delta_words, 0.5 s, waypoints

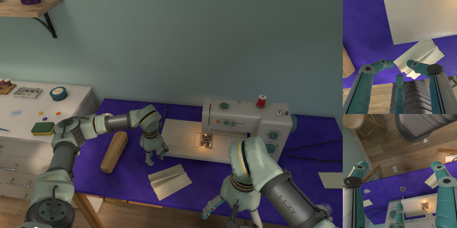R 137 640 297, 0 100 0, -56 0 83, 142, tips 0 -82 147, 71 41 147, -71 41 147. L -116 834 633, -1 100 0, 99 1 17, 34, tips 0 26 147, 21 -12 147, -22 -12 147. Camera 1675, -4 68 73, 100 5 0

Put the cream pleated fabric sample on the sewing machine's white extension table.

R right 0 tipaway 0 L right 107 down 47 near 27 ccw 13 close 16t500496500i498502500m503502500
